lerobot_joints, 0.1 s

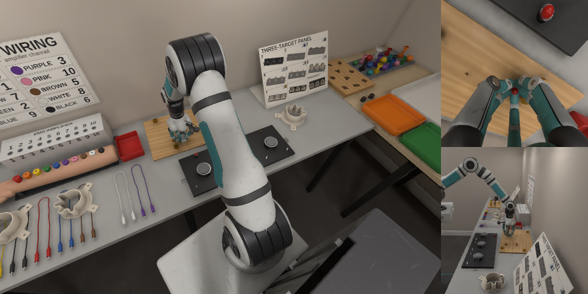R joints 10 44 96 0 40 -64, 613 -98 32, -1 0 -100, 59 81 0, 10, tips 0 -12 146, 12 -4 146, 8 10 146, -8 11 146, -12 -4 146. Torso joints 679. Base. Head -37 54. Camera 2 142 816, 47 -36 -81, -60 -80 0
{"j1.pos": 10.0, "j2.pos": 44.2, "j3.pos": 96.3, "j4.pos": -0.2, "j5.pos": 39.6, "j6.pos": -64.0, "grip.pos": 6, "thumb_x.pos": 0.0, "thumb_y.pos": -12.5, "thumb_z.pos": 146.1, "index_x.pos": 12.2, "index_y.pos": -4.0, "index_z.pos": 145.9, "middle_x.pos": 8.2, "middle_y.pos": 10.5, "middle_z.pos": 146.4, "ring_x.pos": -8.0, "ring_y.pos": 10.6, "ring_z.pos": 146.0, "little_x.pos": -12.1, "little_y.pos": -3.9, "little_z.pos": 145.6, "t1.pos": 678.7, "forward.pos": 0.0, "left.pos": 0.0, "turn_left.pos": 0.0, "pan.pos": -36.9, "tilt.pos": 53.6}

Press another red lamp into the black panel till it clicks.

{"j1.pos": 10.9, "j2.pos": 40.4, "j3.pos": 98.2, "j4.pos": 0.1, "j5.pos": 41.4, "j6.pos": -64.1, "grip.pos": 0, "thumb_x.pos": 0.0, "thumb_y.pos": 2.4, "thumb_z.pos": 137.3, "index_x.pos": -6.3, "index_y.pos": 1.9, "index_z.pos": 133.8, "middle_x.pos": -4.8, "middle_y.pos": -6.5, "middle_z.pos": 132.9, "ring_x.pos": 4.9, "ring_y.pos": -5.4, "ring_z.pos": 133.0, "little_x.pos": 5.8, "little_y.pos": 2.0, "little_z.pos": 133.8, "t1.pos": 678.8, "forward.pos": 0.0, "left.pos": -0.1, "turn_left.pos": 0.0, "pan.pos": -36.7, "tilt.pos": 53.5}
